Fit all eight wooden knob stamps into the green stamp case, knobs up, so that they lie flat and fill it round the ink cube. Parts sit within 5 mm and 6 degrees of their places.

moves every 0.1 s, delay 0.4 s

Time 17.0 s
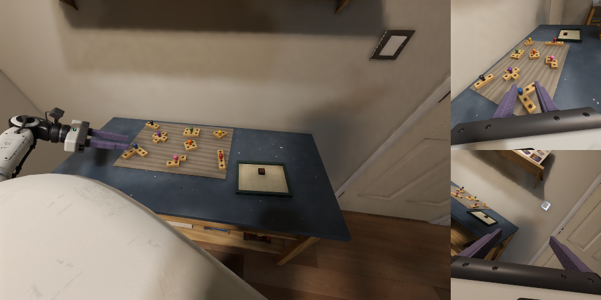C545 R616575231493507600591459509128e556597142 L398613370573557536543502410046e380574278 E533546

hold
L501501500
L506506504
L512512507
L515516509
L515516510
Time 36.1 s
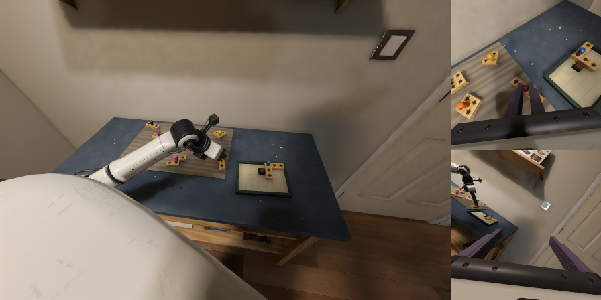C545 R616575231493507600591459509128e556597142 L495624362532583545580502440016e409594299 E533546

L500478501e503495509
L500487501e502497506
L500494500
hold
hold
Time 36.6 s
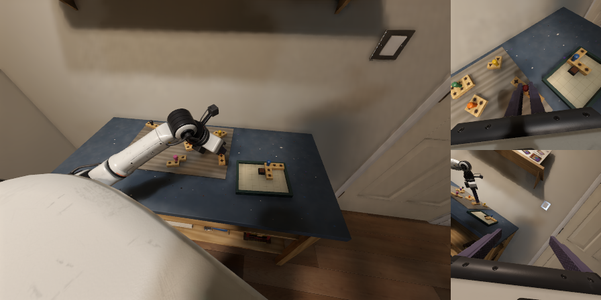C545 R616575231493507600591459509128e556597142 L496616362532583545580502440016e411592303 E533546

hold
L502500499500504500500
L504500499500509500500
L506499498500513500500
L509499497500516499500
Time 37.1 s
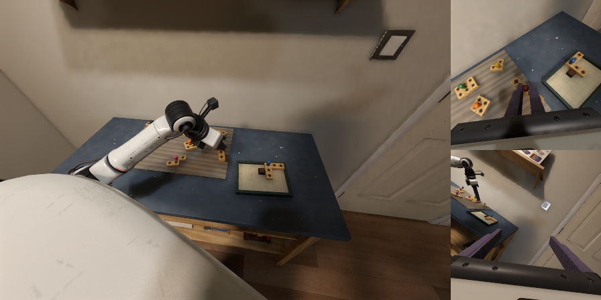C545 R616575231493507600591459509128e556597142 L495611363532583545580502440016e412591304 E533546

L510499497500517499500
L509499497500517500500
L510499497500518500500
L510499497500518500500
L509500497500518500500
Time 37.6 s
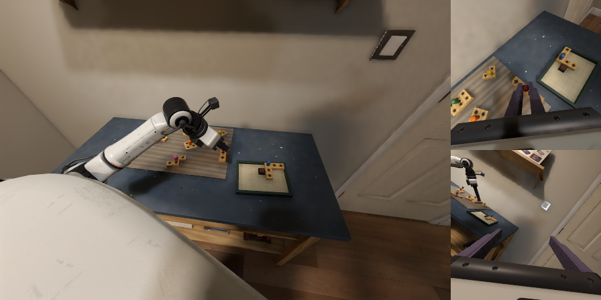C545 R616575231493507600591459509128e556597142 L499611362541583537564502423016e409589305 E533546

L509500496500518500500
L509500496500518500500
L509500497500518500500
L509500497500518500500
L509499497500518500500e515500509
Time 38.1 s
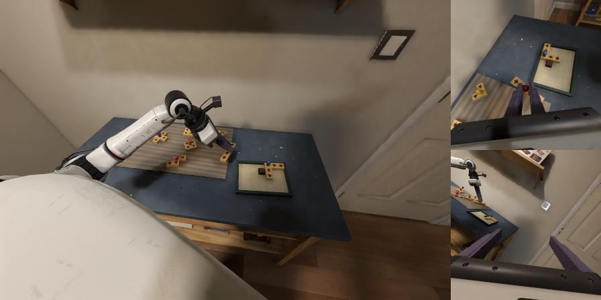C545 R616575231493507600591459509128e556597142 L504611360550583522538502407016e410585309 E533546

L509500496500517500500e516501508
L509501496500517500500
L509500497501518500500
L508500498501518500500
L509500497500518500500
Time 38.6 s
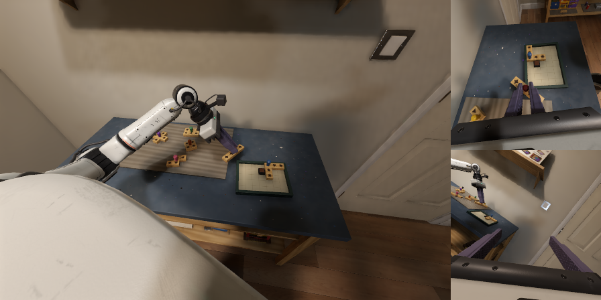C545 R616575231493507600591459509128e556597142 L510611358555583501500502400016e416584314 E533546

L509500496500517500500
L508500496500517500500
L508500497500517500500
L507501498501514500500
L505501498501511500500
